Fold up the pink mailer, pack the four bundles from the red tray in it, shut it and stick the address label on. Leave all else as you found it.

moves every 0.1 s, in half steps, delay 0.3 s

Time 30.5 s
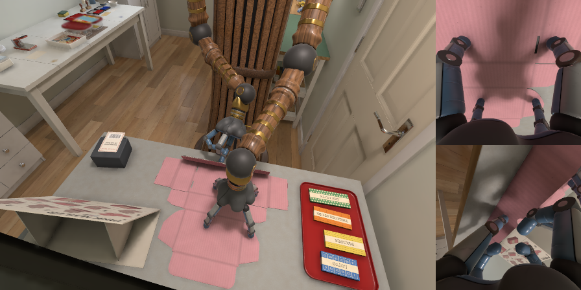C548 R515671387471574439468433433031t500484686i534500632m500534632r466500632e487599521 L524682334500600500583500555196t500610678i610501679m501390679r391500679e576582419

R456508524511464504500t500512494 Li494503502
R448504513510464506500
R445502510509464504500
R445504510509466504500
R444502508510466506500 Li494503502m501505503r506500503
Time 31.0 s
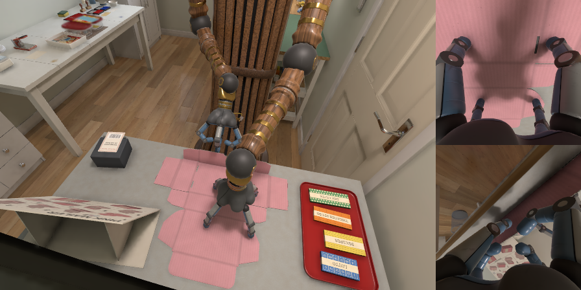C548 R507673397490580440494440420015t500499679i534500632m500534632r466500632e484596536 L524682334500600500584500555196t500610679i610500679m501391678r390500678e575582419

R443502510510464506500
R445502510510464506500
R449502509509464504500
R451502509509464504500 L505526513
R449502509511464506500 Lm502504501r506499502
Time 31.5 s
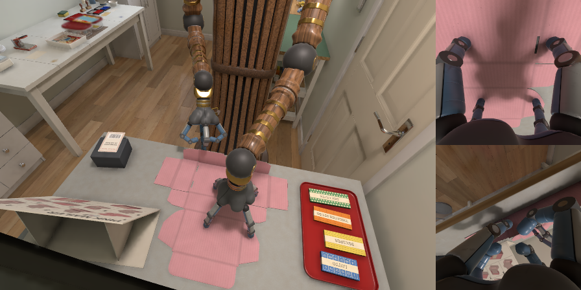C548 R492674400505585447524447419014t500500678i534500632m500534632r466500632e475595539 L524682334500600500584500555196t500610679i609500679m500391680r390501679e576582419

R446504508511464506500 Li495503501
R452504506509468504500 Lt500494503
R472502504505482503500
R492498502502494502500 Li495502502m501503502
Lm501503501
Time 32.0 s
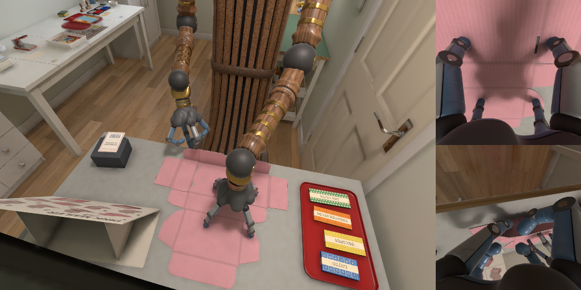C548 R479675402518589458552456427014t500500678i534500632m500534632r466500632e468596535 L524682334500600500584500555196t500610679i610500679m500391679r390500679e576582419

R502500500 Lr505499501
R501502496500498502500
R495502487508488508500 Lt500494501
R489500478515478513500
R490500472518474517500 Lr504500502
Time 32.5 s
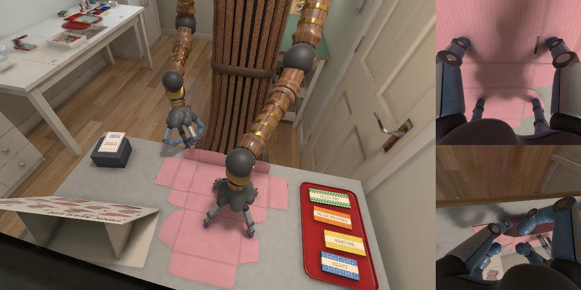C548 R478675402518590460555457429014t500500678i534500632m500534632r466500632e468596533 L524682334500600500584500555196t500609680i609500679m500390679r391500679e575582419

R493500469518472517500 Lt500495502
R496498464518470515500 Lt500495502
R499494459515470513500 Li496502502r503500502
R501490457513470514500
R504490454513468514500 Lr503500501
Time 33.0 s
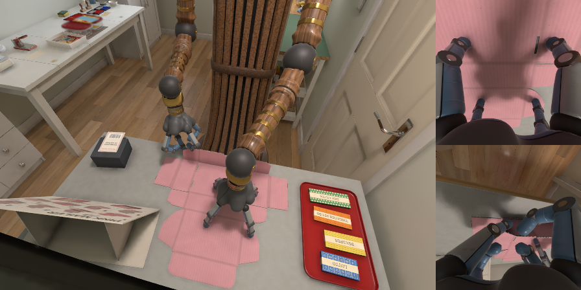C548 R475676395514596477576475440014t500500678i534500632m500534632r466500632e470600515 L524682334500600500584500555196t500609679i609500679m500391679r391500679e576582419

R514492452513468512500
R525492454512468510500 Li497502501m502503501
R528492459512466508500
R533492462510468506500 Lm502502501r503499501
R544492466506480501500 Lt500496501
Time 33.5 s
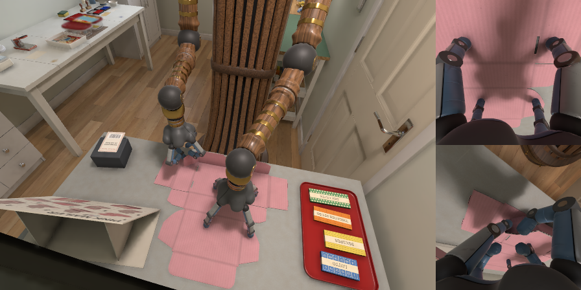C548 R477674384508599492593490464015t500500679i534500632m500534632r466500632e477600493 L524682334500600500584500555196t500609679i609500679m500391679r391500679e576582419

R556492474503490495500t500501500
R561496491500496490500 Lr502500501
R563498507501498485500 Li497502501
R557502518508500482500
R548504524514502481500
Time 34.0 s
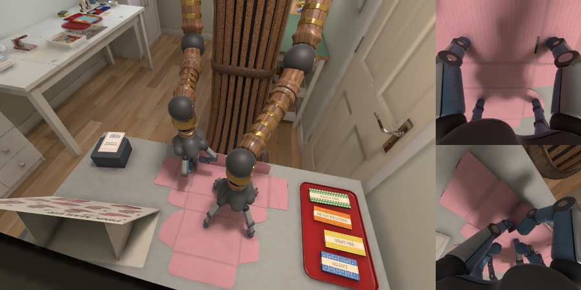C548 R490672377510599499598490480015t500499679i534500632m500534632r466500632e481599482 L524682334500600500584500555196t500609679i609500679m500391679r391500679e576582419

R528504514512502487500
Lm501502502
hold
R500500502 Li498502501m501502501
Lt500497502r501500501
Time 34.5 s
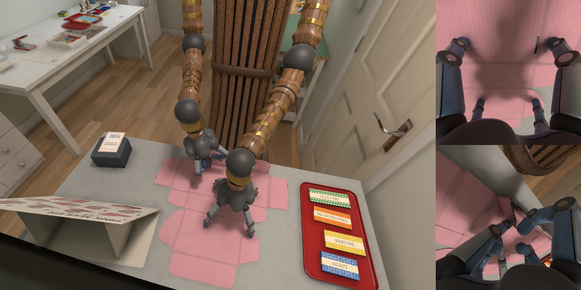C548 R500673381522597506596480479015t500500679i534500632m500534632r466500632e482598480 L524682334500600500584500555196t500609679i609500679m500390679r391500679e576582419

R491500498498500500500
R458498485489500505500 Lr501500500
R423496476480500504500 Lm501502500
R404498484482500494500 Lt500497501
R402504493489502480500
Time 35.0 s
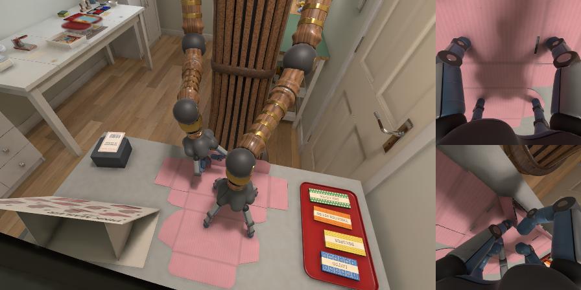C548 R496673379521598503596480479014t500500679i534500632m500534632r466500632e481599481 L524682334500600500584500555196t500609679i609500679m500390679r391500679e576582419

R417506477492506471500
R433502455493508467500
R443498445493510467500
R449498446492512471500e488480425 Lt500497500i499502501
R457504454491520477500e490484447 Lt500498500
